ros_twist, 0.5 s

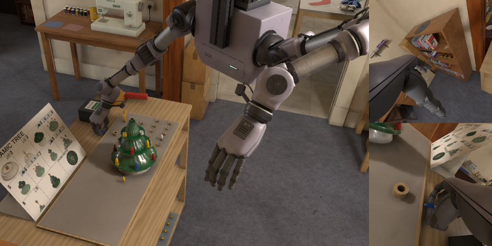R 257 -597 858, 5 2 -100, 97 23 5, 2, tips 15 33 108, 22 56 110, 5 44 69, -11 40 61, -27 38 56. L 488 386 1466, 0 0 -100, -100 0 0, 96, tips 15 12 123, 26 -105 124, 5 -106 125, -16 -106 122, -40 -102 103. Base. Camera 1029 775 2083, -57 -57 -60, -73 69 4

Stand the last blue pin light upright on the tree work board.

right_twist: {linear: {x: 0.001, y: -0.001, z: 0.030}, angular: {x: 0.00, y: 0.00, z: 0.00}}
right_gripper: {position: 0.001}
right_thumb: {thumb_x: 0.001, thumb_y: 0.005, thumb_z: 0.000}
right_index: {index_x: 0.002, index_y: -0.002, index_z: -0.002}
right_middle: {middle_x: 0.000, middle_y: 0.001, middle_z: -0.005}
right_ring: {ring_x: 0.000, ring_y: 0.001, ring_z: -0.006}
right_little: {little_x: 0.000, little_y: 0.001, little_z: -0.004}
left_twist: {linear: {x: 0.000, y: 0.000, z: 0.000}, angular: {x: 0.00, y: 0.00, z: 0.00}}
left_gripper: {position: 0.096}
left_thumb: {thumb_x: 0.000, thumb_y: 0.000, thumb_z: 0.000}
left_index: {index_x: 0.000, index_y: 0.000, index_z: 0.000}
left_middle: {middle_x: 0.000, middle_y: 0.000, middle_z: 0.000}
left_ring: {ring_x: 0.000, ring_y: 0.000, ring_z: 0.000}
left_little: {little_x: 0.000, little_y: 0.000, little_z: 0.000}
cmd_vel: {linear: {x: 0.000, y: 0.000}, angular: {z: 0.000}}
